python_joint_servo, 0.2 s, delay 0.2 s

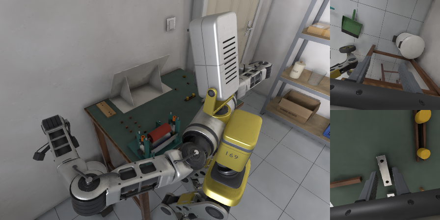R joints 80 116 -93 126 86 -78 -61, 219 -468 38, -1 -1 -100, 95 -32 0, 32. L joints 111 60 -108 85 -80 90 -83, 481 371 141, 1 0 -100, 95 -30 1, 60. Torso joints 338. Base. Camera -56 574 805, 37 -66 -65, -86 -50 2
right.servo_j([1.392, 2.018, -1.624, 2.202, 1.500, -1.361, -1.057])
right.gripper.move(0.032)
left.servo_j([1.930, 1.043, -1.892, 1.488, -1.396, 1.571, -1.455])
left.gripper.move(0.060)
torso.move(0.338)
base.move(0.000, 0.000, 0.000)

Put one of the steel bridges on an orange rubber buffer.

right.servo_j([1.381, 2.012, -1.647, 2.196, 1.486, -1.329, -1.058])
